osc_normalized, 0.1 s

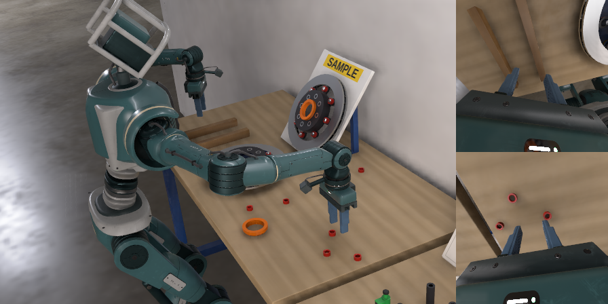R 423 -510 61, 0 1 -100, 1 100 1, 42. L 328 268 148, 1 0 -100, -52 -85 0, 52. Base. Camera -235 -1625 968, 29 84 -45, 92 -38 -13

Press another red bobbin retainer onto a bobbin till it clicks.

[-0.008, -0.137, -0.013, 0.000, 0.000, 0.000, 0.23, 0.000, 0.000, 0.000, 0.000, 0.000, 0.000, 0.06, 0.000, 0.000, 0.000]
